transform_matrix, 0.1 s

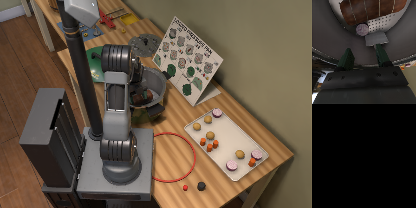R 97 364 150, 9 -14 -99, 86 51 0, 58. Base. Camera 219 -582 1254, -2 64 -77, 100 3 0
matrix: -0.505 0.859 0.089 0.097 0.847 0.512 -0.140 0.364 -0.166 0.005 -0.986 0.150; gripper: 0.058
base: 0.000 0.000 0.000

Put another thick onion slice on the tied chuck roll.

matrix: -0.583 0.806 0.103 0.121 0.793 0.592 -0.140 0.349 -0.173 0.000 -0.985 0.198; gripper: 0.066
